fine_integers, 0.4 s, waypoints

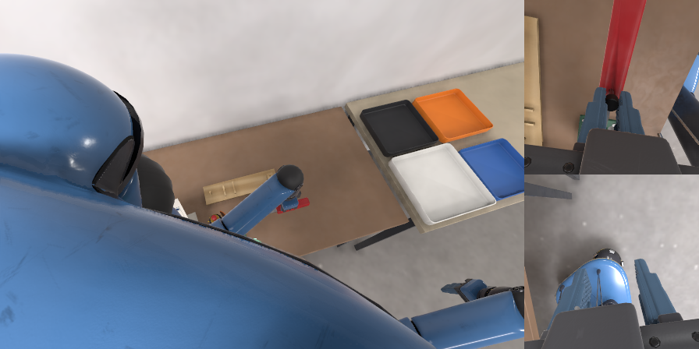R 351 -451 1004, 9 -6 -99, -50 -86 0, 50. L 364 109 952, 0 0 -100, -67 -74 0, 14. Base. Camera 84 32 1746, 39 23 -89, 51 -86 0
35067,-45100,100408,29994,-8082,1552,4978,36377,10916,95180,-29285,11373,-40,1449,0,0,0

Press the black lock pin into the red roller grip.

35071,-45106,100404,29994,-8082,1552,4978,36437,10938,94546,-29281,11373,-71,8,2,-3,-2
